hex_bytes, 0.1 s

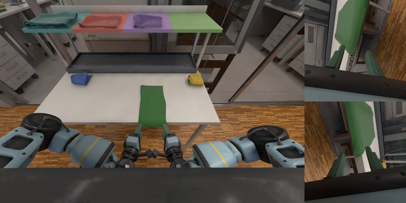R 63 541 237, -20 35 92, -1 -94 35, 48. L -61 541 238, 21 35 91, -1 94 -35, 48. Base. Head 0 52. Camera 1345, 0 78 62, 100 0 0

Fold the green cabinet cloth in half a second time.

8008008007F680280290C802803806800800800901800800800800800
